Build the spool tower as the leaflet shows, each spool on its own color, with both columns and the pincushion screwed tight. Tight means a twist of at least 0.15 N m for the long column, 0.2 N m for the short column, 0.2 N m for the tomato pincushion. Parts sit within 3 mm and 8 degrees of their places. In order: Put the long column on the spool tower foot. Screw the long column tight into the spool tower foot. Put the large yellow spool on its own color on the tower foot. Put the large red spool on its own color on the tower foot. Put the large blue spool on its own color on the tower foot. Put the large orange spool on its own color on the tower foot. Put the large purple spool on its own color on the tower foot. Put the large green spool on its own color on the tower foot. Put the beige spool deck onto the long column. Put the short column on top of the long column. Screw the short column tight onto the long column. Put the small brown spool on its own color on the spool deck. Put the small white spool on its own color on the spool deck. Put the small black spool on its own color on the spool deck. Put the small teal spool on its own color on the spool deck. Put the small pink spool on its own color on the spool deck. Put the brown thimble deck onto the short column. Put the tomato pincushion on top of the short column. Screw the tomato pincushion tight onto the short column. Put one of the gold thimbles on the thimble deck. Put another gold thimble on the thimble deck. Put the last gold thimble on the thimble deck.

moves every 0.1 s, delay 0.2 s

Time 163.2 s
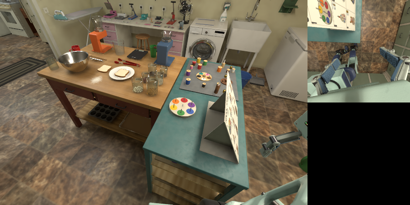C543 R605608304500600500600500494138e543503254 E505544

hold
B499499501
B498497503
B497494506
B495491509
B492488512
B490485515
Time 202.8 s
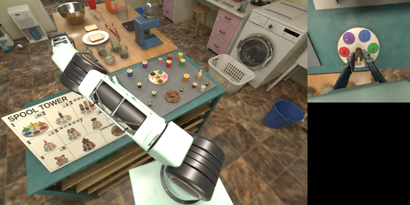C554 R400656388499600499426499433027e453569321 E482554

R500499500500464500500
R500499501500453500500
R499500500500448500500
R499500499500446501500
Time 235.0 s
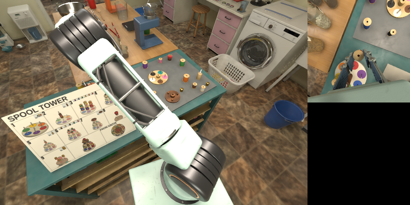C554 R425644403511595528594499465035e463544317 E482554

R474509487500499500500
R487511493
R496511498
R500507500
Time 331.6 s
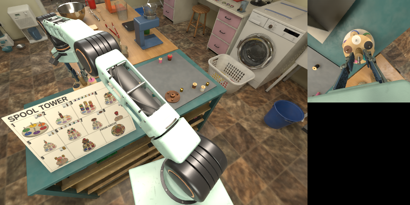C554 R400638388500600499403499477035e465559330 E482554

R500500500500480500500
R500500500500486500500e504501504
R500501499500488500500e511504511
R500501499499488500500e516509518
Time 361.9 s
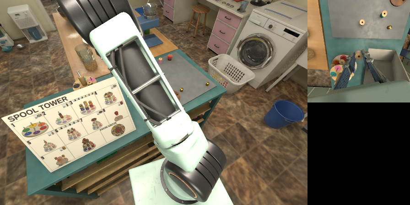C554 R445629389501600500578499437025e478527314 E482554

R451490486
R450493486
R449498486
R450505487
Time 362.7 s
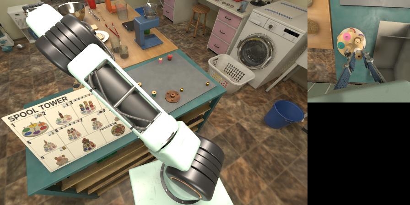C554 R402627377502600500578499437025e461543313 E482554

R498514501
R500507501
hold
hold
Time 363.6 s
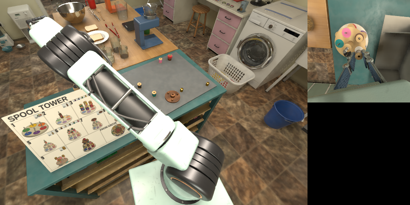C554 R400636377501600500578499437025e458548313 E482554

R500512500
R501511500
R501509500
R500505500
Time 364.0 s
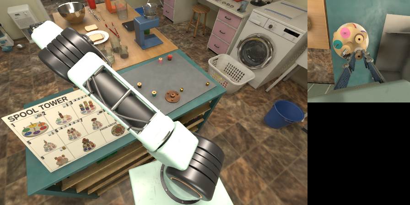C554 R400640376501600500578499437025e457550314 E482554

R500502500
hold
hold
R500499500500500500514
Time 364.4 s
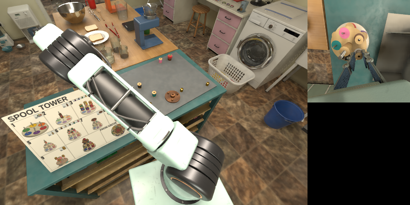C554 R400643376501600500578499437025e457550314 E482554

R500497500500500500509
R500490501
R500484501
R501478501e501494496
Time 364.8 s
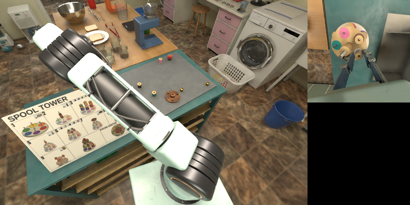C554 R400642376501600500578499437034e457550314 E482554

R503474500500500500506
R509469500
R518468500499501501500
R531476501497502502500
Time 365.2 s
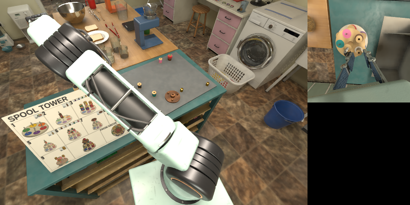C554 R402630377501600500578500437040e459545312 E482554

R541488502497502502500
R546500503496503502500
R548507502496504503500
R549511504496504503500
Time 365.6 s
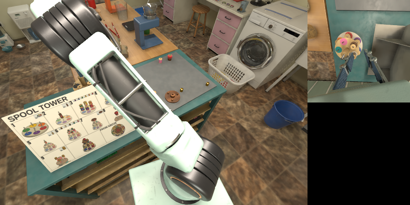C554 R415623378497600497576500435040e466535310 E482554

R549512507496503503500
R548514511496503503500
R547514514496504503500
R547513519496504503500
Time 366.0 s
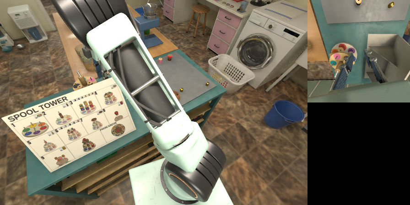C554 R437628381491599491572500431040e477526312 E482554

R546513524496503504500
R543514527496503504500
R541516529497504503500
R537521528497504503500
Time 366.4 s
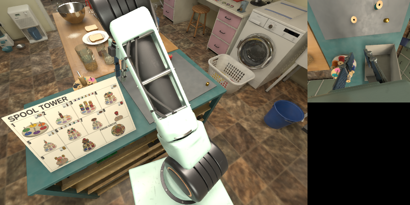C554 R457634390485598485569500427040e485527322 E482554

R534528526497503503500e513526530
R527535521498502503500
R519537514500502502500
R511530507
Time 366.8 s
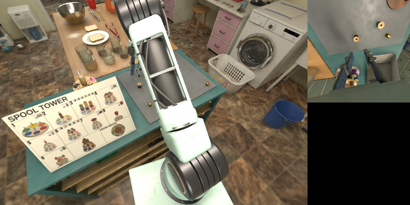C554 R472645402480596481565499424040e492537335 E482554

R504521502
R500510500
R500504499500500500500
R500500500
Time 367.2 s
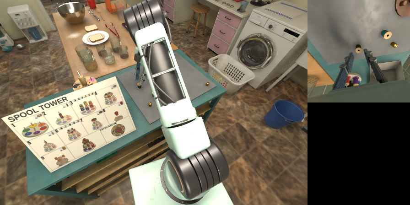C554 R476657405478596481564500423040e495545342 E482554

hold
R500501500
R500508499
R500515498
R500518499
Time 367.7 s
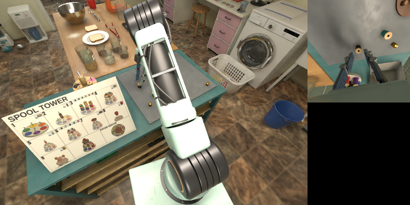C554 R476657405478596481564500423040e495546343 E482554

R500516499500500500477
R500510500
R500505500
hold
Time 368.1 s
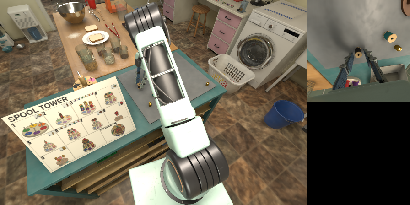C554 R476664404478596481564499423040e494549344 E482554

R499500500
R499494499
R499486499
R499477499
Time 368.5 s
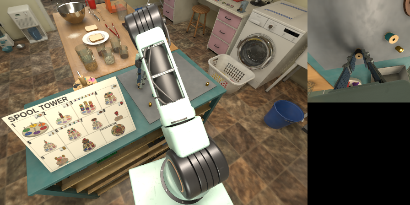C554 R476665404478596481564500423025e494549344 E482554

R498473500500501500500
R498476500
R498483500
R498491501
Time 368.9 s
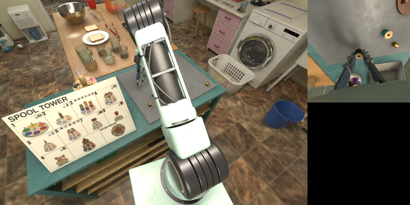C554 R476655404478596482563500423025e495543341 E482554

hold
hold
R500500500500501500500
hold
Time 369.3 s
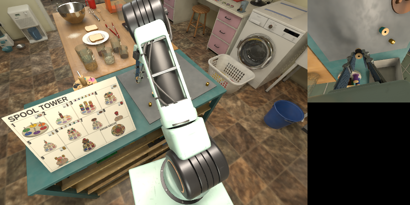C554 R475652404478596481563500423025e495542340 E482554

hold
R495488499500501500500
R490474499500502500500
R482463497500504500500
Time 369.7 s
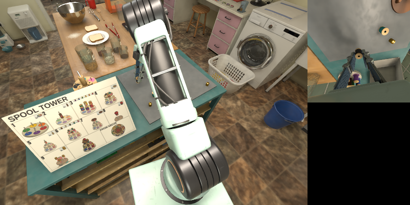C554 R475651404478596482562499422025e495541339 E482554

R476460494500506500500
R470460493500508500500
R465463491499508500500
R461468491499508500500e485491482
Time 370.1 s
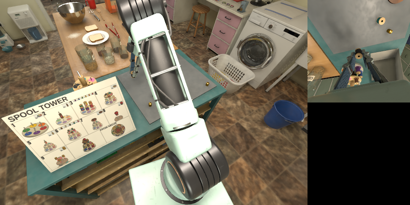C554 R468637402477596484558500418025e493535334 E482554

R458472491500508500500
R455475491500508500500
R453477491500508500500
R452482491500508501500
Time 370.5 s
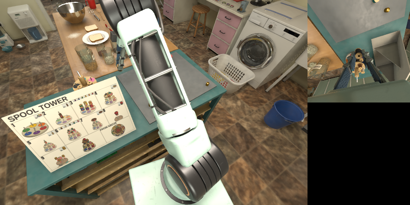C554 R451622398475596487547500412023e487530326 E482554

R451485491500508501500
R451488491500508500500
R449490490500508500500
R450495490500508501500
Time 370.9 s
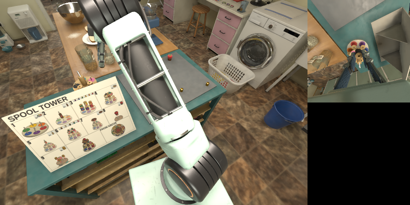C554 R427613393474596490534500406023e478531320 E482554

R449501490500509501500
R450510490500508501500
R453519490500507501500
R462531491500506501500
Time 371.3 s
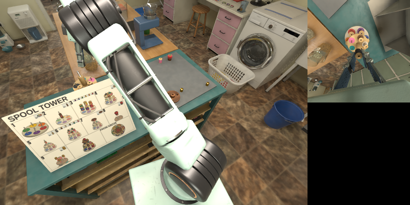C554 R408611389473596493523499403023e471536319 E482554

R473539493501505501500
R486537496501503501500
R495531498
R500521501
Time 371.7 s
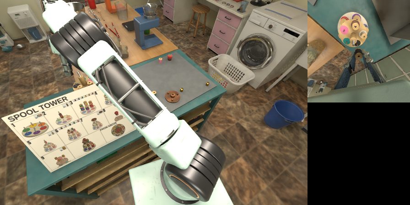C554 R390626384472596496513499401023e462546318 E482554

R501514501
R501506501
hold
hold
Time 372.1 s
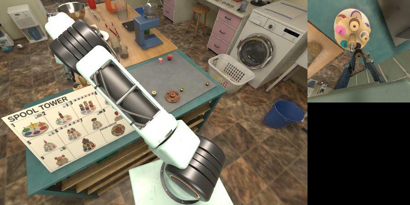C554 R390634384472596496513500401023e461548318 E482554

hold
R499502501
R499504502
R500506501
R500508500e496504499
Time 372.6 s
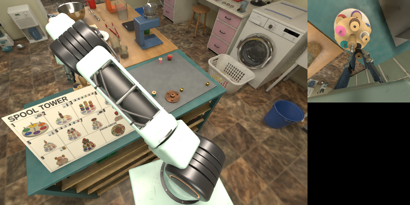C554 R389635385472596496513500401023e461549319 E482554

R500511500
R500513500
R501512500500501500500
R501510500
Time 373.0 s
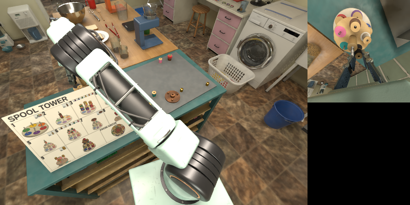C554 R389638385472596496513500401023e460551319 E482554

R500506500
hold
hold
hold
